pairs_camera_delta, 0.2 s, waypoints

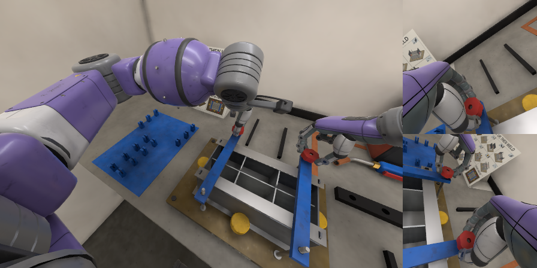R 281 51 351, -3 72 70, -35 -66 66, 28, tips 16 25 124, 24 67 126, 6 68 125, -10 43 56. L 114 -19 419, -1 70 71, -43 64 -64, 28, tips 14 -24 124, 23 -67 125, 6 -67 125, -10 -43 56. Base. Camera 436, 0 -70 -71

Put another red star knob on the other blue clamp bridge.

R: position x=+0 y=+0 z=+0 rotation rx=+0.5 ry=+20.3 rz=+20.0 grip=-15 thumb thumb_x=+1 thumb_y=+17 thumb_z=-4 index index_x=-1 index_y=-7 index_z=-2 middle middle_x=+0 middle_y=-8 middle_z=-3 ring ring_x=+0 ring_y=+0 ring_z=+0 | L: position x=-1 y=-1 z=-1 rotation rx=+0.0 ry=+20.3 rz=+20.0 grip=-15 thumb thumb_x=+1 thumb_y=-18 thumb_z=-4 index index_x=+0 index_y=+6 index_z=-2 middle middle_x=+0 middle_y=+9 middle_z=-4 ring ring_x=+0 ring_y=+0 ring_z=+0 | base forward=+0 left=+0 turn_left=+0.0
